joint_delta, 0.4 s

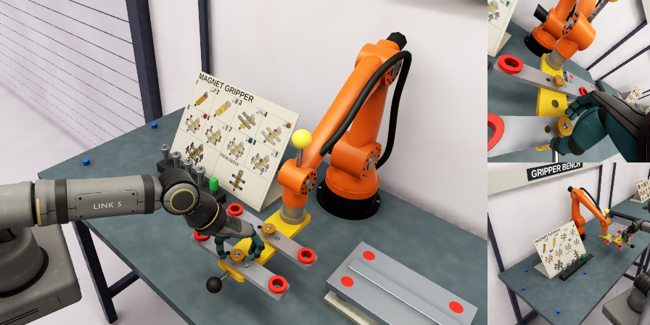R joints -85 -46 -101 95 -57 44 19, 477 -298 167, -1 0 -100, 92 -38 -1, 44, tips 13 11 104, 17 68 105, 3 67 105. Torso joints 553. Base. Camera 214 -746 782, 42 69 -60, 86 -51 1

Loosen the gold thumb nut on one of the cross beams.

R503502507495506508495515t500493500i501508500m501507500
